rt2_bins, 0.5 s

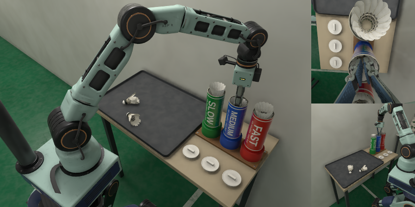R 496 -358 227, 0 0 -100, 98 18 0, 7. Camera -214 -517 845, 60 46 -66, 56 -82 -6

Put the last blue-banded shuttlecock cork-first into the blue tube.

0 128 128 124 128 128 128 240
